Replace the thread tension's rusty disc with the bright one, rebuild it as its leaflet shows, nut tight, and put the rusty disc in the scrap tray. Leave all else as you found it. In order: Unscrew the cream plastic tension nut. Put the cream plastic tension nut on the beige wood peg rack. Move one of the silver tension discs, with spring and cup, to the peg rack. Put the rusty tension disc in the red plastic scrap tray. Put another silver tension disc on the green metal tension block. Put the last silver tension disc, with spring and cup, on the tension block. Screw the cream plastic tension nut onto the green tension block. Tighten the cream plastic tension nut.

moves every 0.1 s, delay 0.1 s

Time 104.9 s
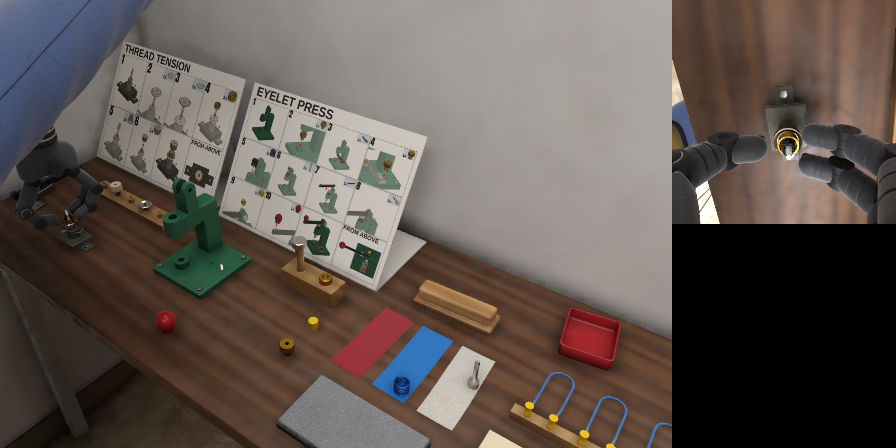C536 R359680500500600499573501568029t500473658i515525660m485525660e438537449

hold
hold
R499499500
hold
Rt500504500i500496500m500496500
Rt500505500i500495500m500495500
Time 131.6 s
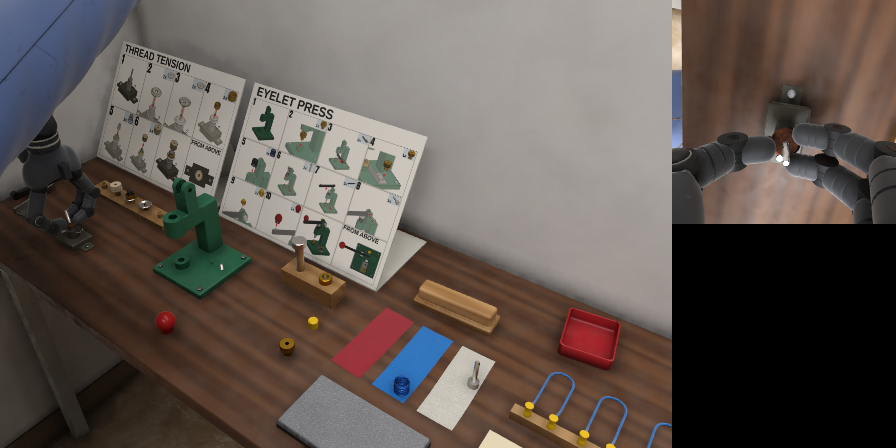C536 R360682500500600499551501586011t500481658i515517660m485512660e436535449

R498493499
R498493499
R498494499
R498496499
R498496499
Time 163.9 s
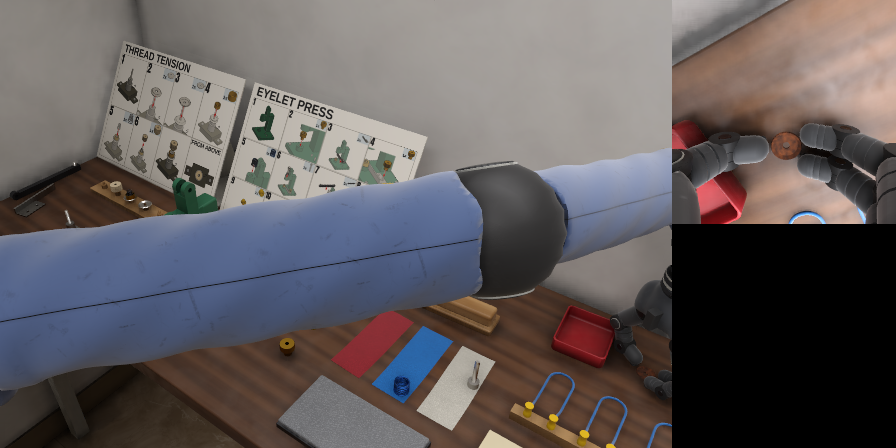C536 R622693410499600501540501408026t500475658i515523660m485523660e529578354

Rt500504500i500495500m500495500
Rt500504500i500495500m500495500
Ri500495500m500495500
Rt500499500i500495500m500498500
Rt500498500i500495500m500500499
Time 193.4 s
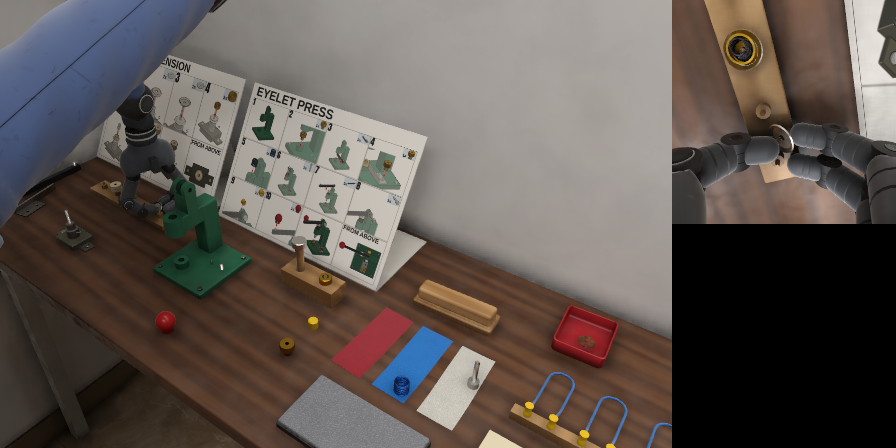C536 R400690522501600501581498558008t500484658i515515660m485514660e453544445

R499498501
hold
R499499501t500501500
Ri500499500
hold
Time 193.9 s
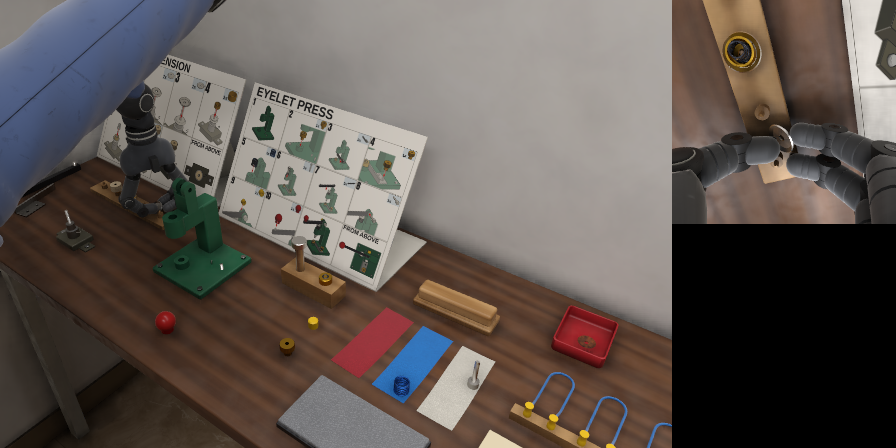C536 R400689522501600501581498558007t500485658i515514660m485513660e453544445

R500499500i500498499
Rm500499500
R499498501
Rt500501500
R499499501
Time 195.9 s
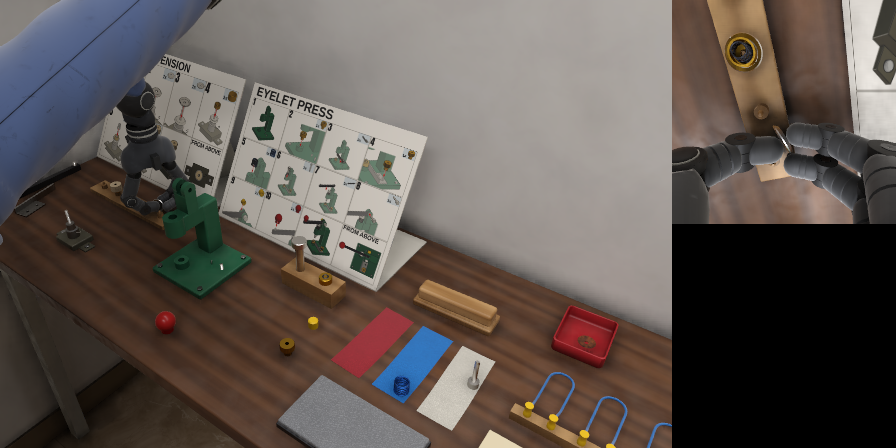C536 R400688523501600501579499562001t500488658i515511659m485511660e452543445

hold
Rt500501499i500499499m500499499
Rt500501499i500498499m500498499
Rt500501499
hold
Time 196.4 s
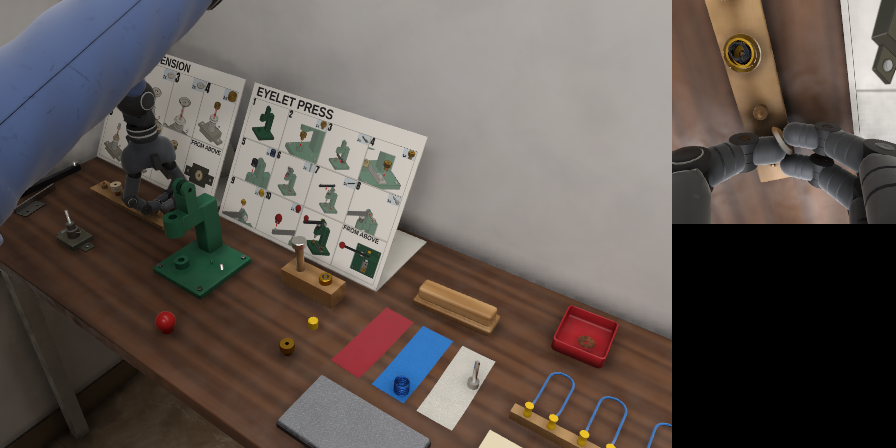C536 R400689523501600501580499560000t500491658i515508660m485507660e452543445

hold
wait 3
R499495499
R499491498
R498487497
R497486496
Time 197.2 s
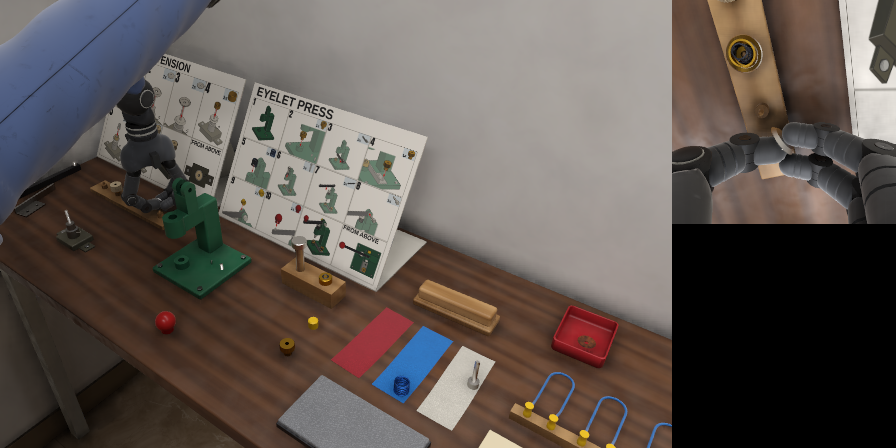C536 R400687523501600501580499560000t500491658i515508660m485507660e453542444

R496486494
R496487492501499500500
R495489489503498500500
R493490487504497500500
R491491485505497500500
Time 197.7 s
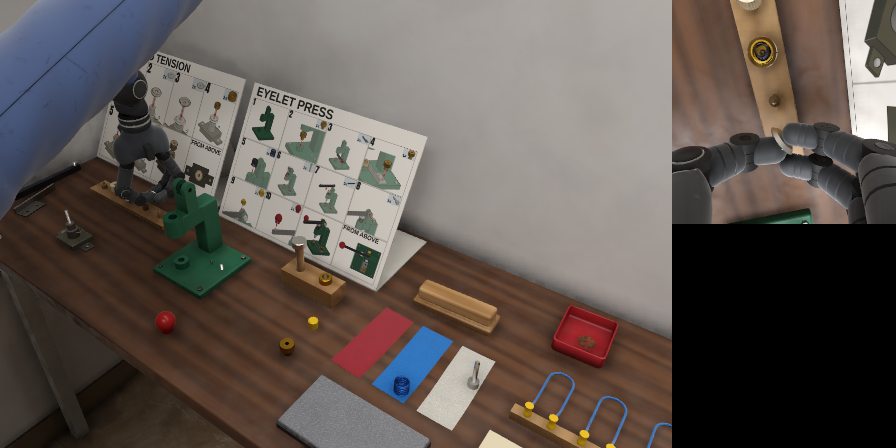C536 R399681519501600503579497561000t500491658i515508660m485507660e455537441

R491493484505497499500
R491497483505497499500
R491500483505497500500
R491503483505497500500
R491505484505496500500
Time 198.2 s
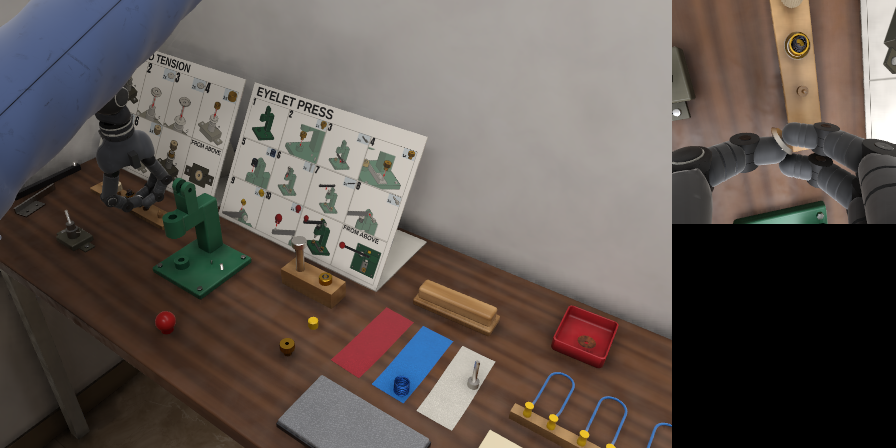C536 R395678511502599513575490565000t500491658i515508660m485507660e459532437

R491508485505496500500
R493509487505497500500
R495511490504498500500
R496512492503498500500
R497513494502498500500
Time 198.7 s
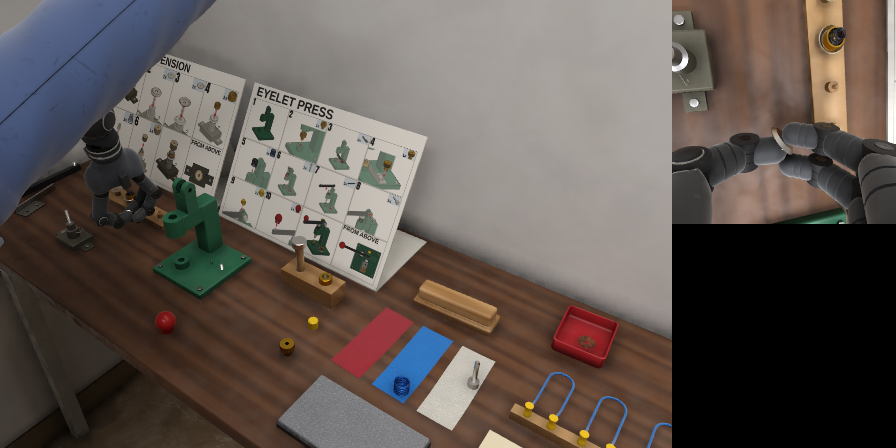C536 R391683504501598522571484568000t500491658i515508660m485507660e462534436

R497512496
R497511499
R498509500
R499505500
R499501500
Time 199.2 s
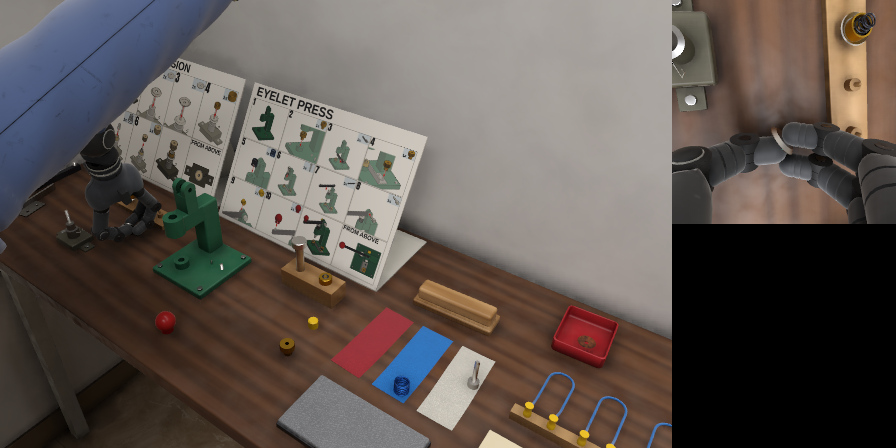C536 R390690503500597523570483569000t500491658i515508660m485507660e463539437

hold
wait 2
R499500500
R499501500
R499502500
R498502499
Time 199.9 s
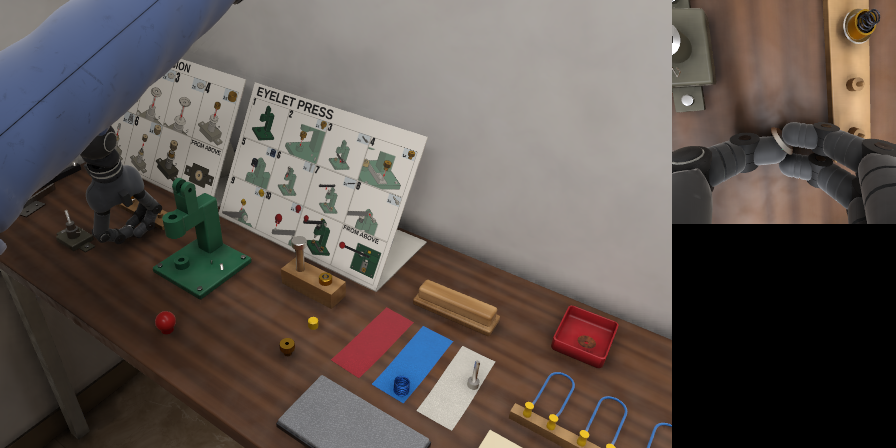C536 R390691503500597523570483569000t500491658i515508660m485507660e463539438

R498501499
R499501499
hold
hold
R499500500
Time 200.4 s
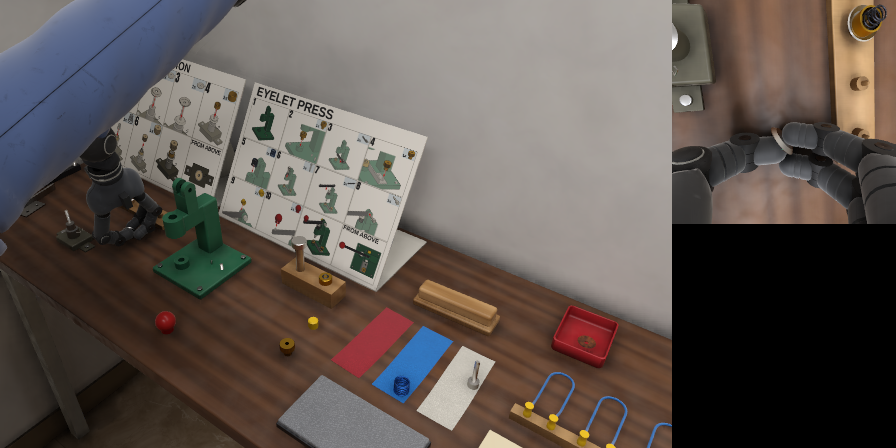C536 R390692503500597523570483569000t500491658i515508660m485507660e463540438

R499501500
hold
R499500499
R499501499
hold
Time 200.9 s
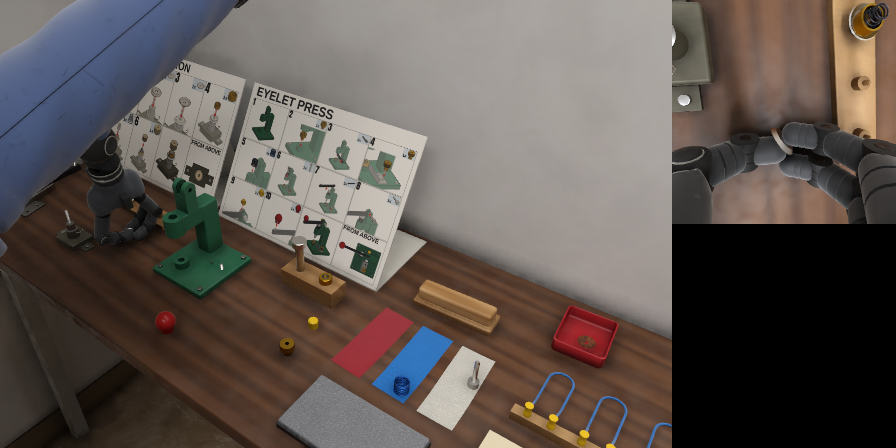C536 R390692503500597523570483569000t500491658i515508660m485507660e463541438

hold
R498500500
hold
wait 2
R498498499
R498497497i500499500
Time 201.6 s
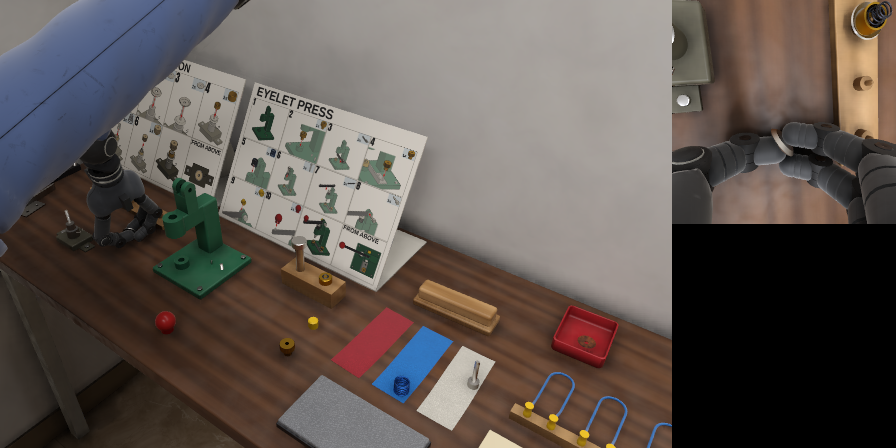C536 R390693503500597523570483569000t500491658i515508660m485507660e462541438

R497497496t500498500i500502500m500502500
R497496496t500497500i500503500m500503500
R496496496t500495500i500505500m500505500
R496496496m500505500
R496496496i500503500
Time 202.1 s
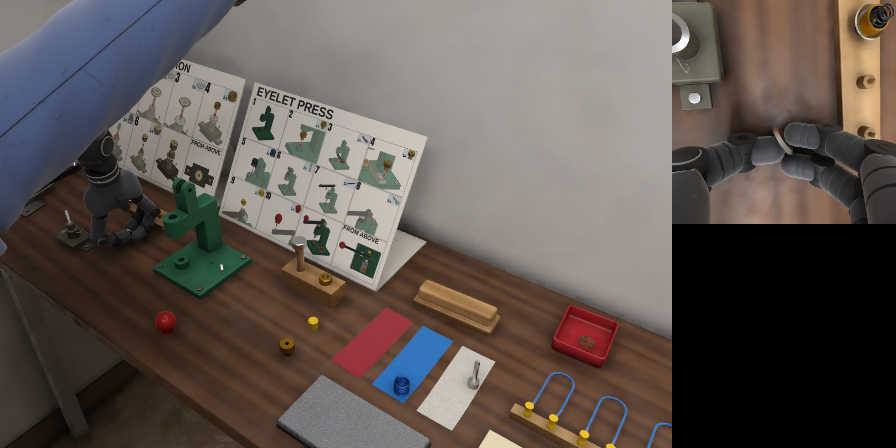C536 R389691501500597523570483569000t500488658i515510660m485509660e462540438

R497496497
hold
hold
hold
R498499499t500491500i500508500m500509500
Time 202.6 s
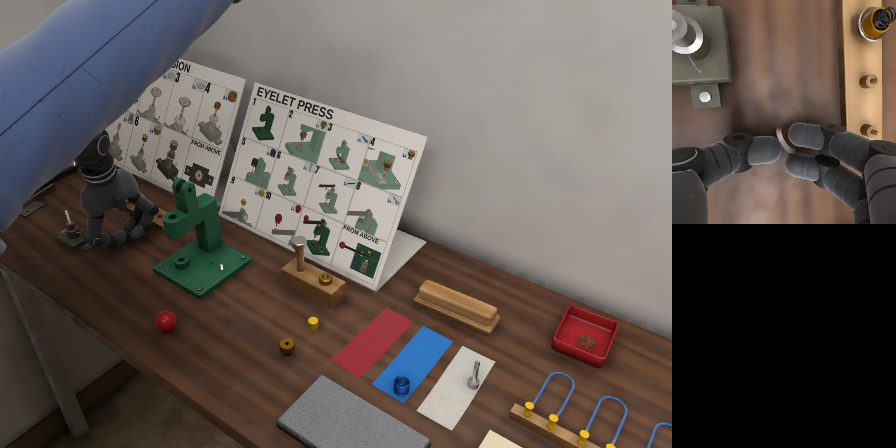C536 R388690500500597523570483569004t500486658i515513660m485513660e462539438

R498499498t500483502i500517500m500517500
R498498498498500500500t500480501i500519500m500519500
R498498499495499500500t500486501
R497497499492498500500
R496497499490497499500
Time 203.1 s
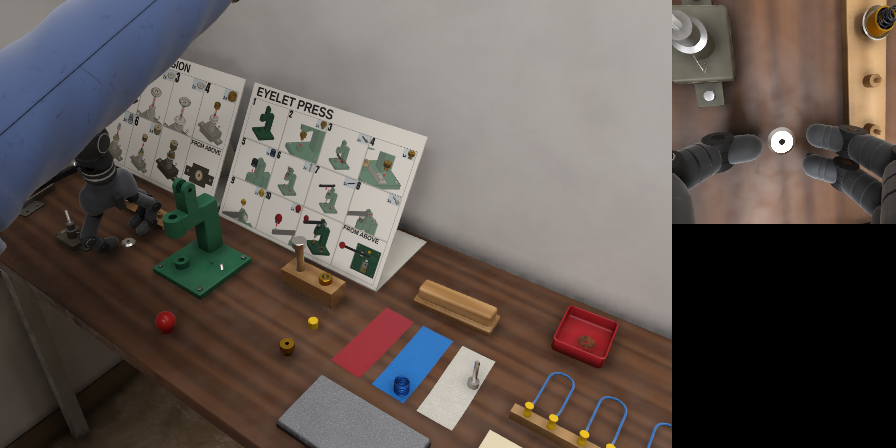C536 R388690499500598520570485570041t500467659i515531660m485530660e462539438

R496496499490497499500
R496497499491497500500t500500499e488498506
R498497500492498500500t500501499
R498497500493498500500
R498498499495499500500
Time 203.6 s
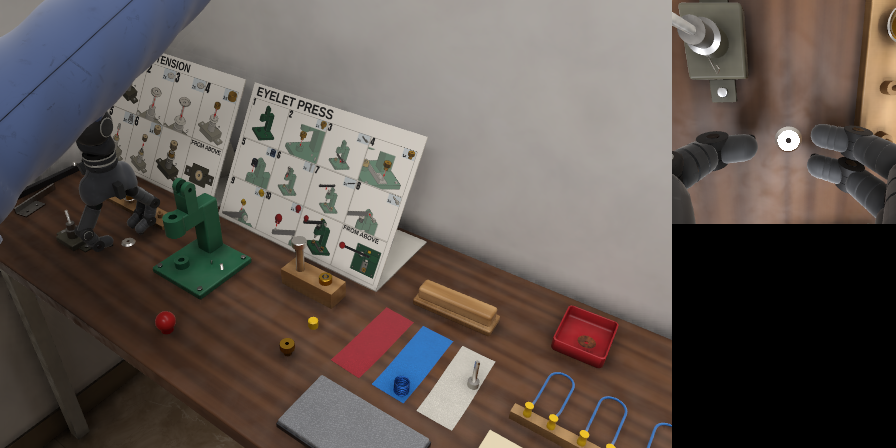C536 R387689498500600504566497575046t500465659i515533660m485533660e456537441

hold
hold
hold
R500500500t500503500i500495500m500495500
R501501501
R502503502t500506500
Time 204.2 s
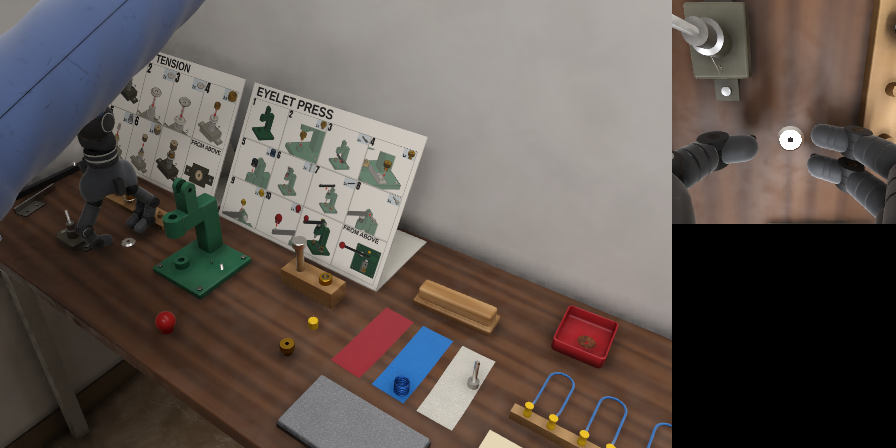C536 R387689498500600499565501576044t500466658i515532660m485532660e455537442

R502503501t500502500i500500499m500501500
R501503501t500504499i500499499m500499499
R500503500t500499500i500499500m500499500
R500504500t500501499i500498500m500497499
R500504500t500503499i500496500m500496500
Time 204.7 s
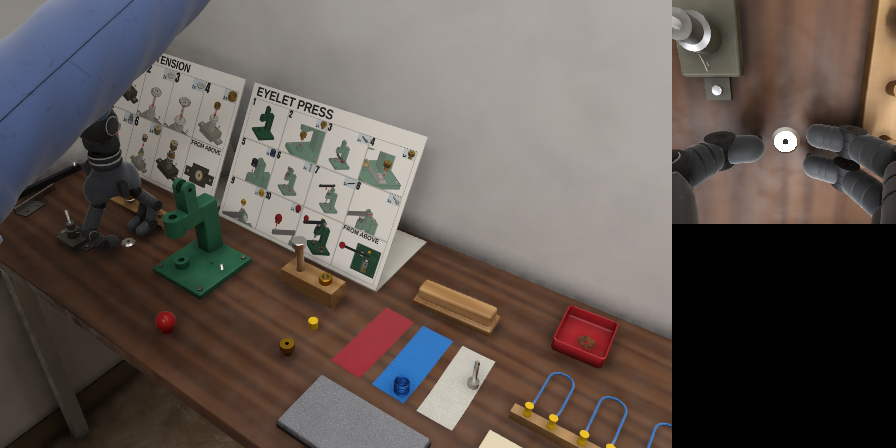C536 R388691499500600499565501576035t500471658i515528659m485528659e455539442

R499503500t500501500i500500501m500500501
R499502499t500503500i500499500m500499500
R499501499t500499501i500501501m500501501
R499501500
hold
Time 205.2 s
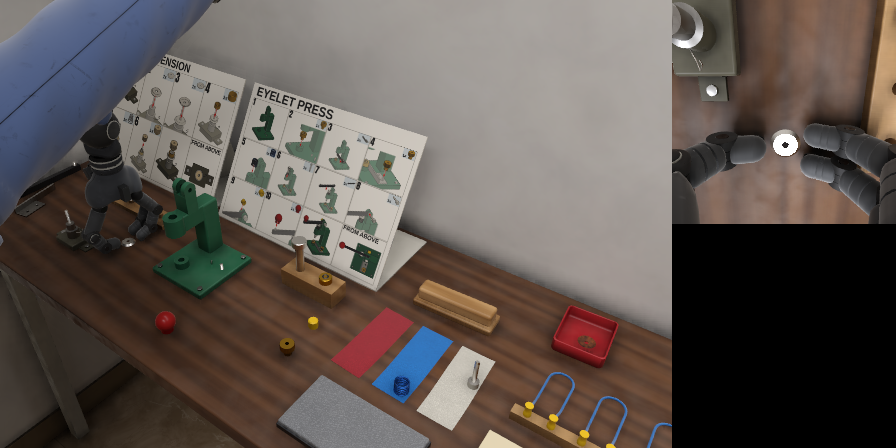C536 R388693499500600499565501576031t500473658i515527660m485526660e455540443

R499501500
hold
R499499500
hold
hold
R499499499
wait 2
Rt500503500i500497500m500497500
R499499500501500499500t500505500i500495500m500495500
R499499499503500497500t500505500i500495500m500495500
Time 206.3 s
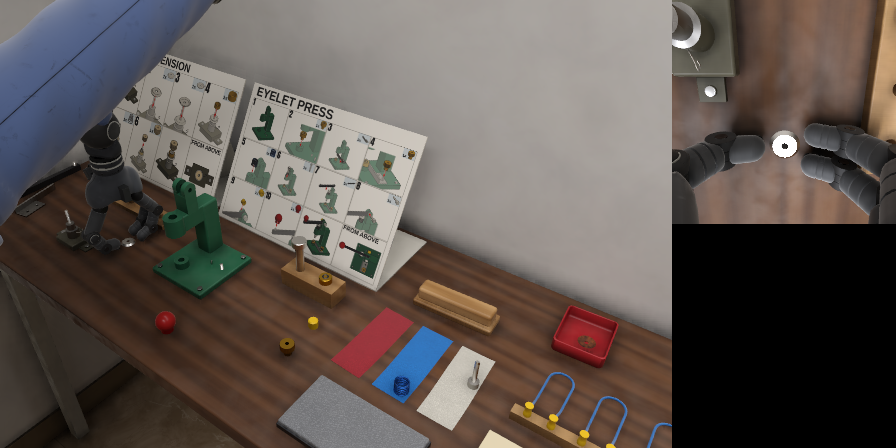C536 R388693499500600499565501576032t500472658i515527660m485526660e455541443

Ri500495500m500495500
Rt500502500i500495500m500495500
Rt500502500i500495500m500495500
Rt500503500i500495500m500495500
Rt500504500i500495500m500495500
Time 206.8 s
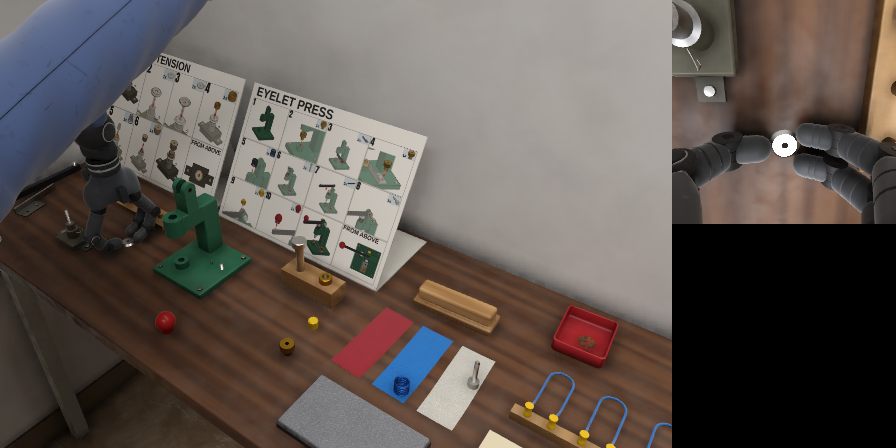C536 R388693499502600502565497576019t500477658i515519660m485519660e454540443

Rt500500499i500499499m500499499
R498500500t500503498i500497498m500497498
hold
R499500500i500497499m500497499
Rt500503499
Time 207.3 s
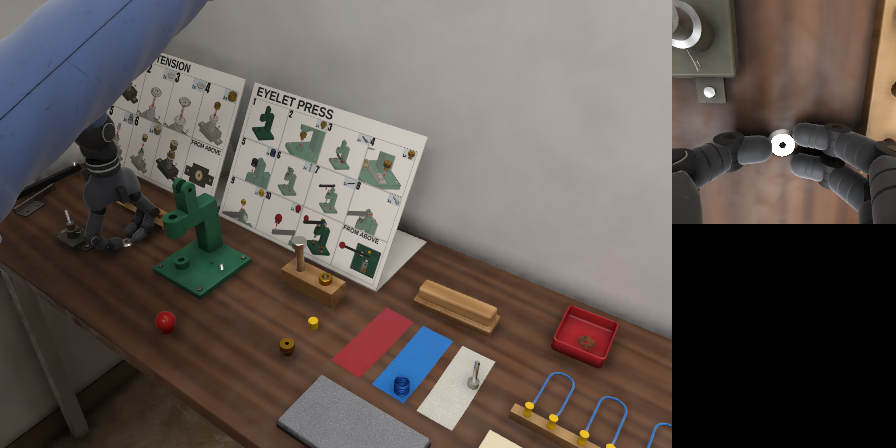C536 R388693499502600502565497576016t500478658i515517660m485517660e454540443

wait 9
R499498500
R500496500
R500493499
R499491499
R499491500
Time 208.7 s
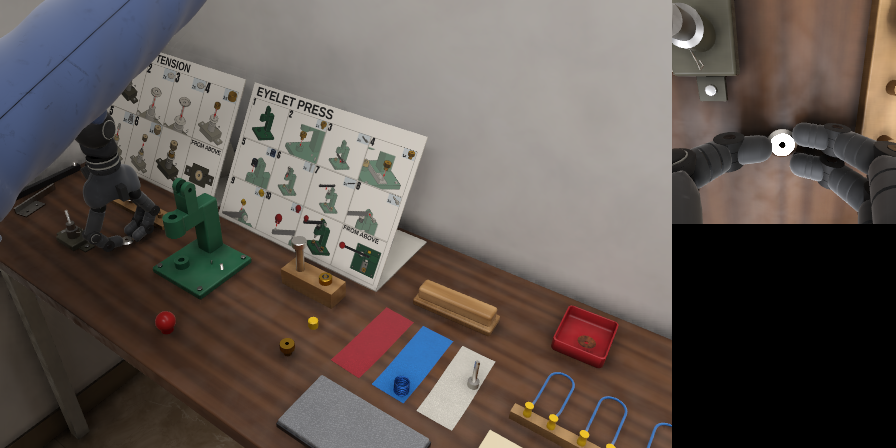C536 R388692499502600502565497576016t500478658i515517660m485517660e454539443

R499492500
R499494500
hold
hold
hold
R498495499
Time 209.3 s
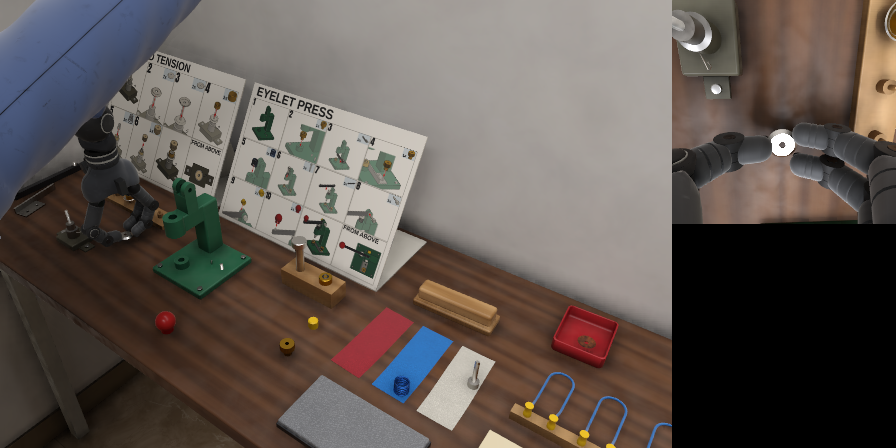C536 R388689499502600502565497576016t500478658i515517660m485517660e454537442

R498490499
R497486499500499500500
R496485500
R494484500500499500500
R493484500
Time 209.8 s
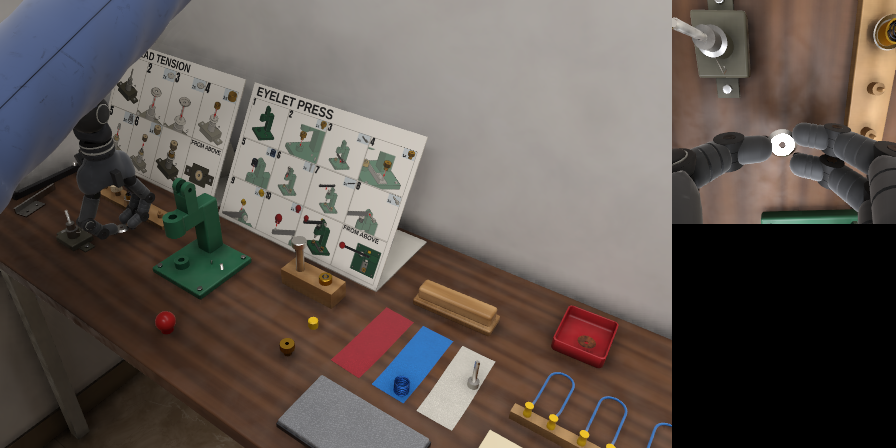C536 R387683499502600502565497576016t500478658i515517660m485517660e454533440

R492483500500499500500
R491482501500499501500
R488482501500499501500
R486484500
R483485500500499500500
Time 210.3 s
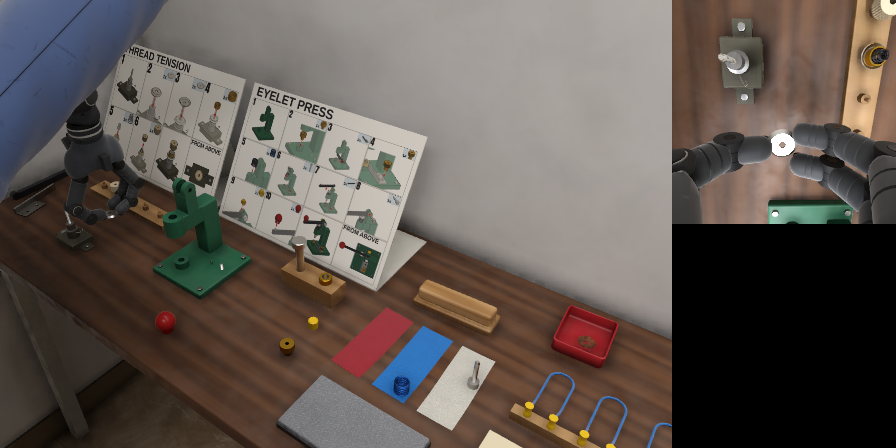C536 R382675499501600502563498577016t500478658i515517660m485517660e452528439

R483487501500498500500
R482488501
R481489500499499501500
R480490500
R481493501500499500500
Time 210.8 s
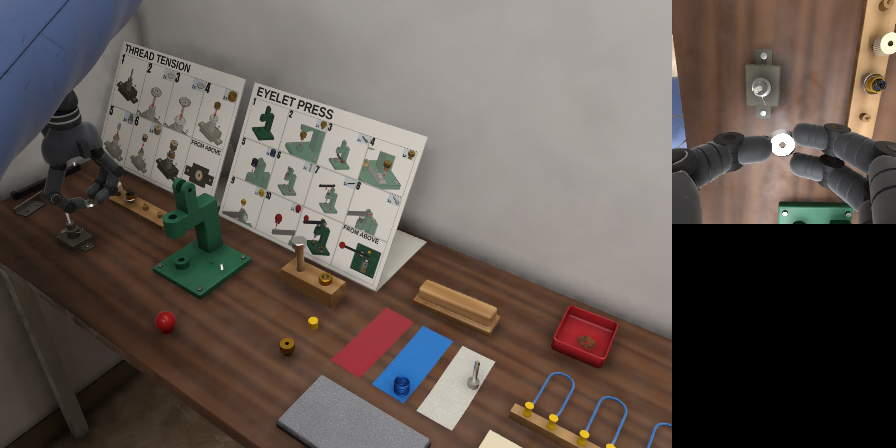C536 R373668500500600502562499579016t500478658i515517660m485517660e447525440

R480495501500498500500
R479497500
R480500500
R483504501500499501500
R487507501
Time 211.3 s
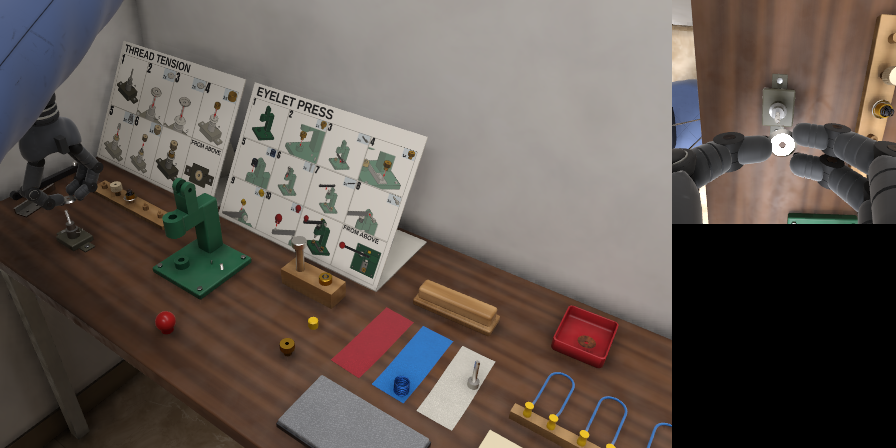C536 R363667500500600502560499580016t500478658i515517660m485517660e440524443

R490509501501499500500
R493510500501499500500
R496510499
hold
hold
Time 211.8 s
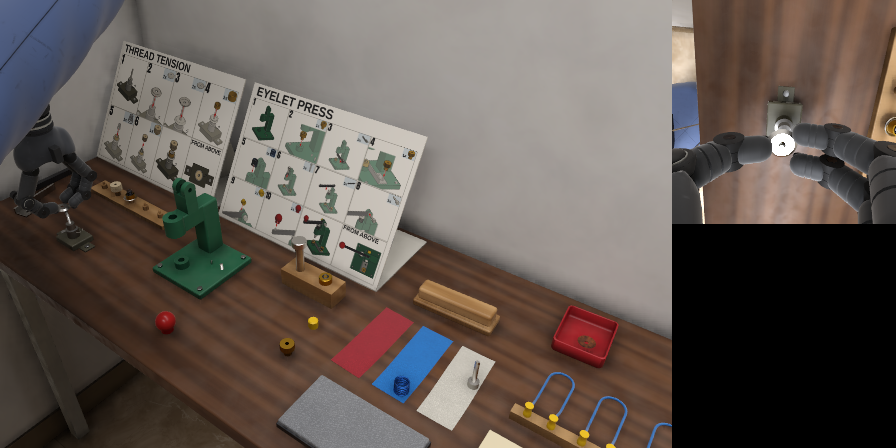C536 R359673501499600502559499581016t500478658i515517660m485517660e437528446

hold
hold
R499500500
R501501500
R502501499
R502502499
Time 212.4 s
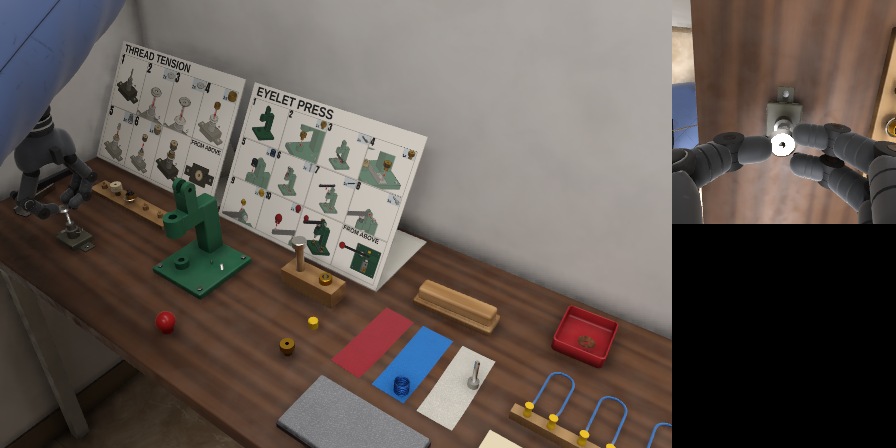C536 R359673501499600502559499581016t500478658i515517660m485517660e437529446

R501502500
R500501500
hold
hold
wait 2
R499500499
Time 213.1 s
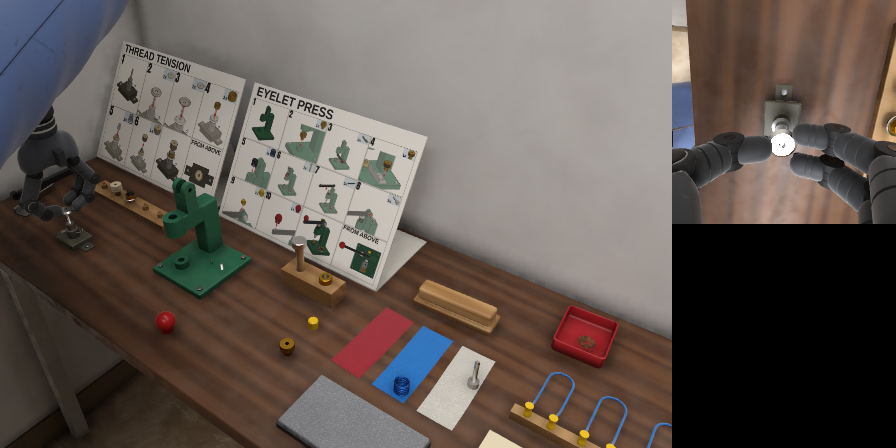C536 R360674501499600502559499581016t500478658i515517660m485517660e438530446

R499501499
R499502499
R499503499
R499503499
R499503500
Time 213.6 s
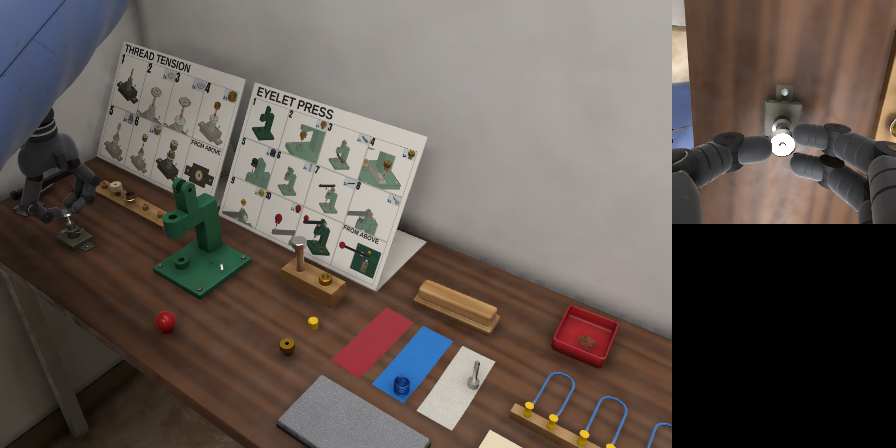C536 R360676501499600502559499581016t500478658i515517660m485517660e438530446

R500504500
hold
hold
R499499499
hold
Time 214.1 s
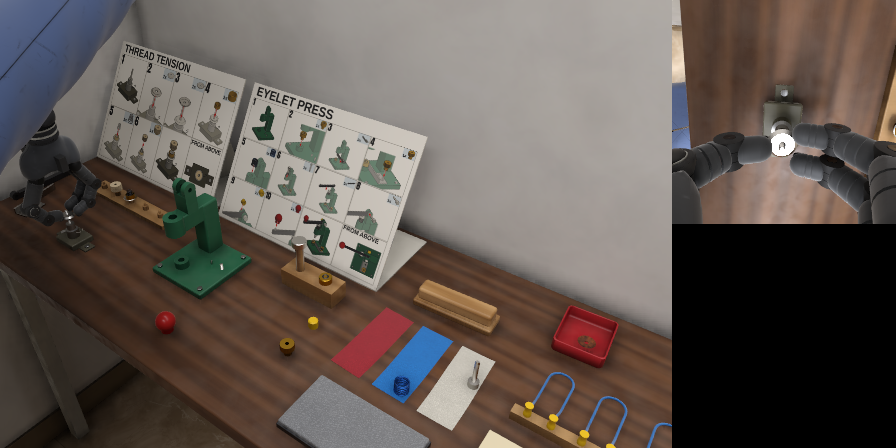C536 R360677501499600502559499581016t500478658i515517660m485517660e438532447

hold
R500500500
R499503500
R499505499
R499505499
R500505499
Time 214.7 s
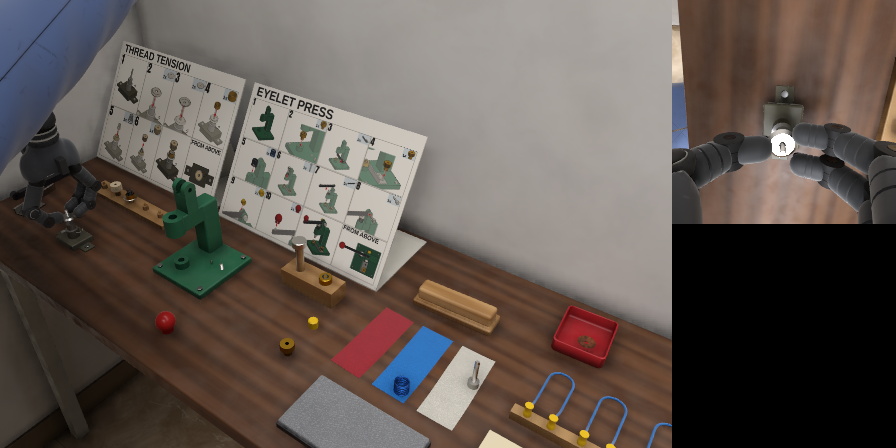C536 R360679501499600502559499581016t500478658i515517660m485517660e437533447

R500505499
R499504498
R499503498
R499502499
R499502499
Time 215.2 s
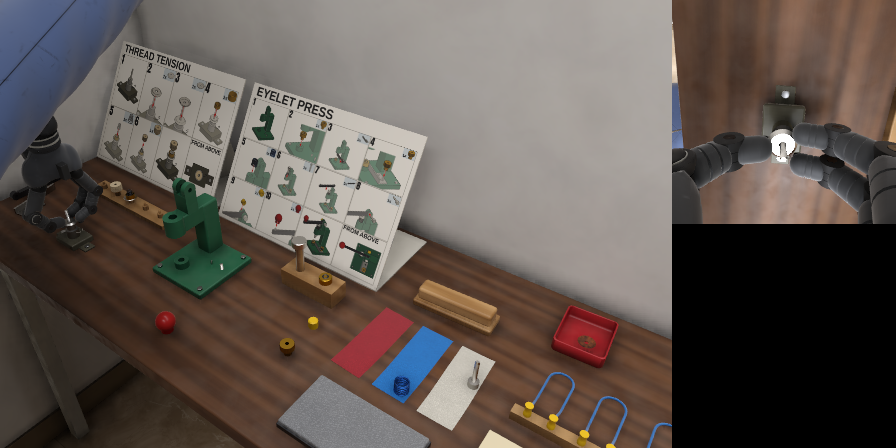C536 R360681501499600502559499581016t500478658i515517660m485517660e437534448

R499501499
R499501499
hold
R499499499
hold
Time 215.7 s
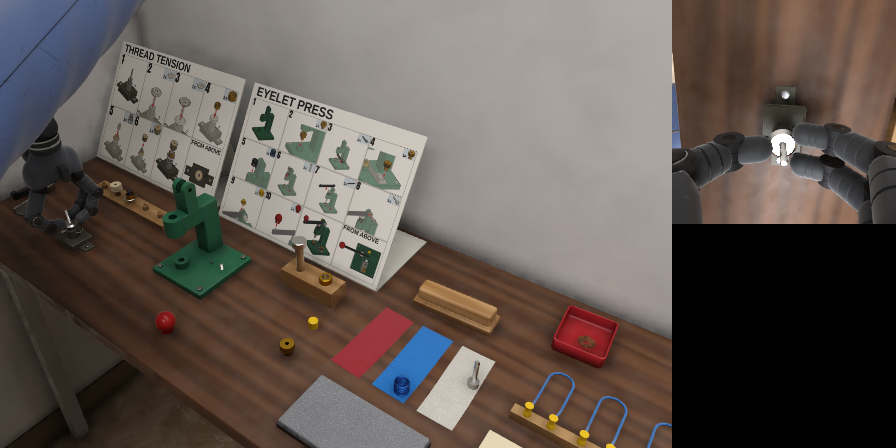C536 R360682501499600502559499581016t500478658i515517660m485517660e437535449

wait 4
Rt500502499i500498499m500498499
Rt500501500i500499500m500499500
Rt500499500i500501500m500501500
Rt500498500i500502500m500502500
R499499500t500496500i500504500m500504500
Rt500495500i500506500m500506500
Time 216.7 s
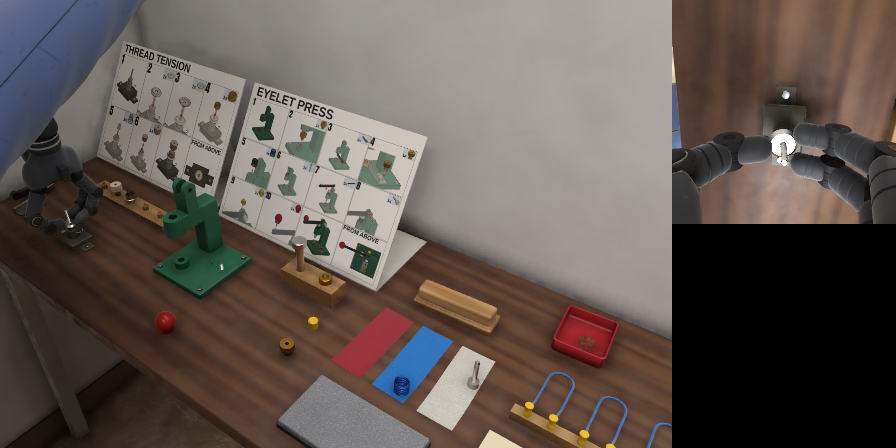C536 R360682501499600502559499581018t500478658i515518660m485517660e437535449

Ri500507500m500507500
Rt500498500i500505500
hold
hold
Rt500501500
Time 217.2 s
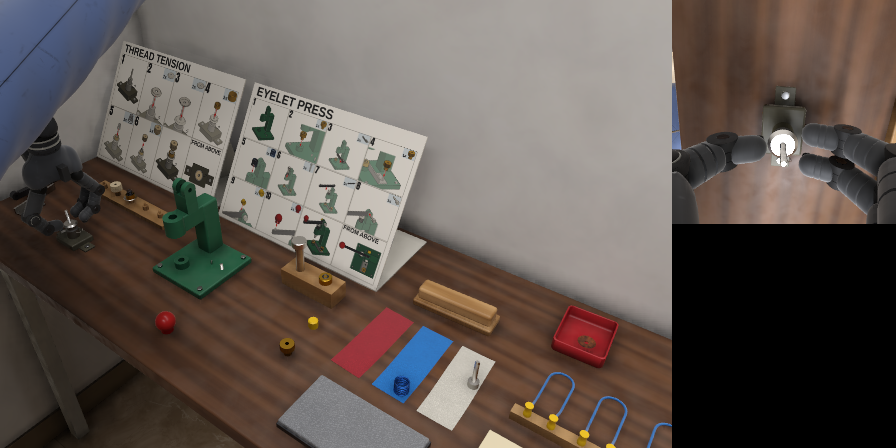C536 R360682501499600502559499581030t500473658i515525661m485525661e437535449

R500498499
hold
R500495499
R500491499
R500486500
R499484500
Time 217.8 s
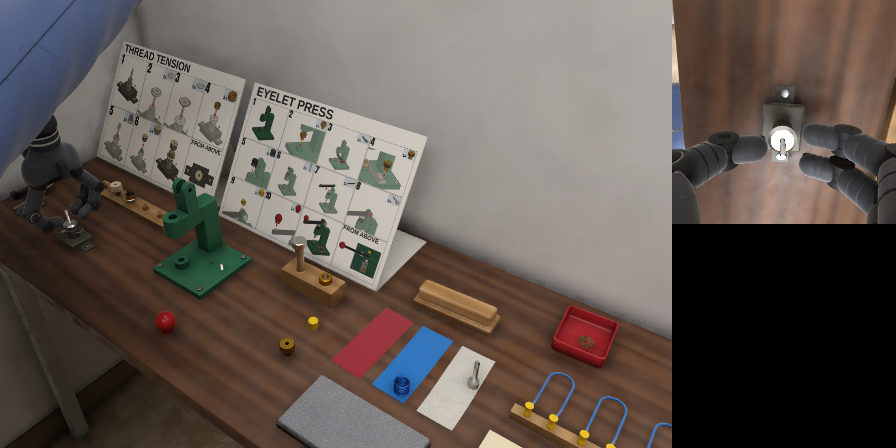C536 R360680501499600502559499581029t500474658i515525661m485525661e438534448

R500482500
R500482500
R499487500
hold
hold
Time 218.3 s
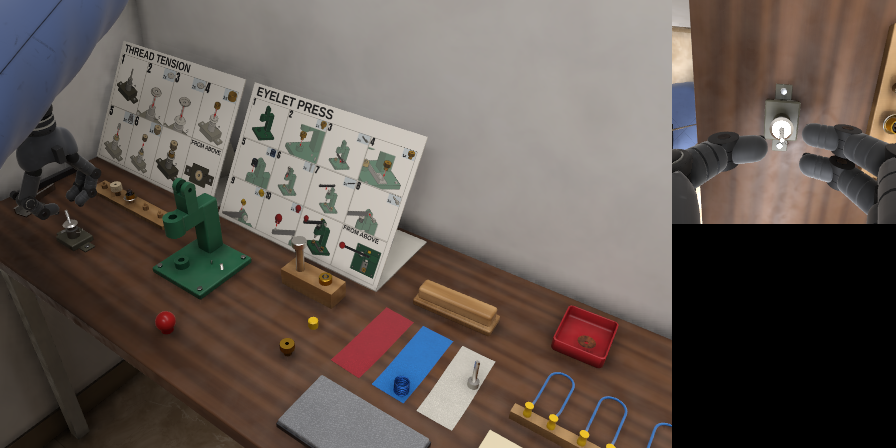C536 R360672501499600502559499581029t500474658i515525661m485525661e438529445

hold
R503495504500501500500
R507491509499502500500
R510489514499502500500
R510491516500503500500
R511493519500504500500
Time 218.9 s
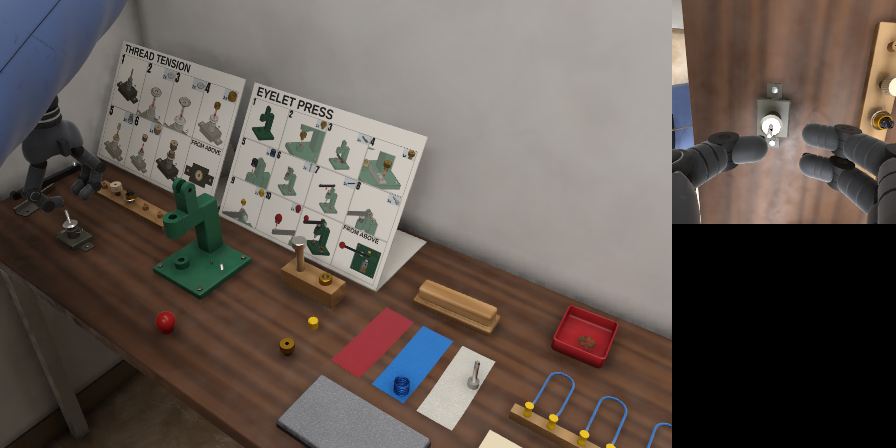C536 R363670504499600501560500580029t500474658i515525661m485525661e439528445

R513495521500503499500
R514496523500503499500
R515498525500504500500
R515502525500504500500
R515504525500504500500
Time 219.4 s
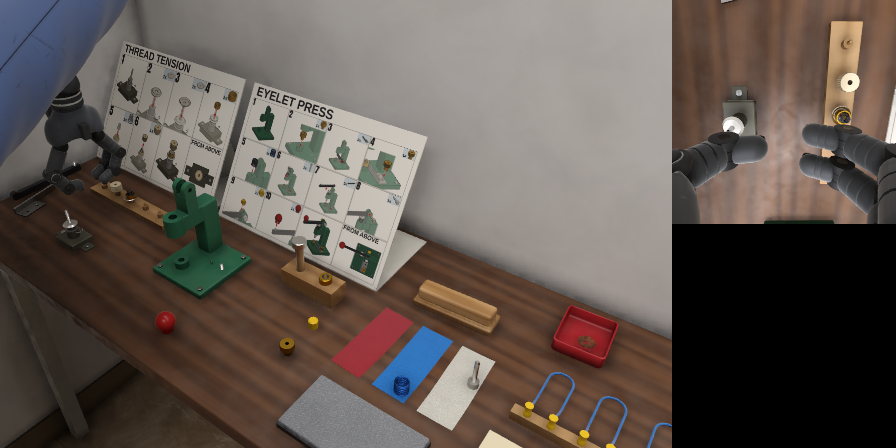C536 R370668516499600501566500575029t500474658i515525661m485525661e439529445

R513507523500504499500
R513509522500504499500
R512512520500504500500
R511514517500504500500
R508517512500503499500
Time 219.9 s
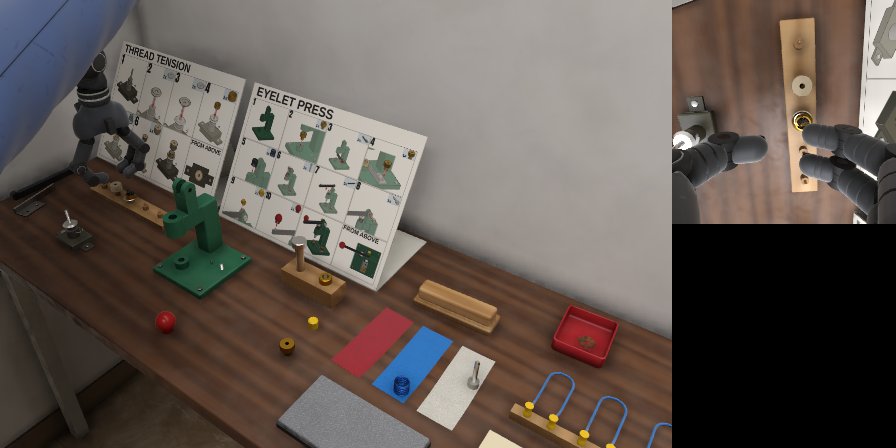C536 R378672529499600499571501570029t500474658i515525661m485525661e437535449

R505518508501503499500
R503518505501503500500
R502516502500503500500
R501509500
R499503499
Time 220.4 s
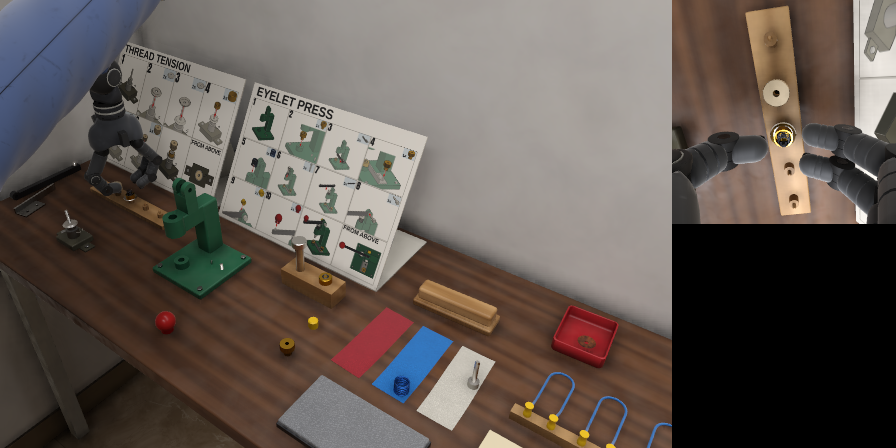C536 R381682533499600499575501566029t500474658i515525661m485525661e435543452

hold
hold
hold
R499500498
R498502498
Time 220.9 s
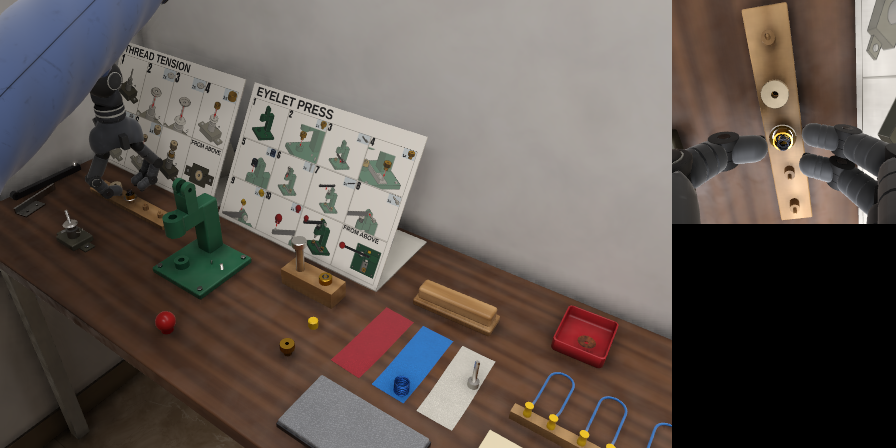C536 R381683533500600499575501566029t500474658i515525661m485525661e435544452

R498504498
R498504498
R499505498
R500505499
R500504499
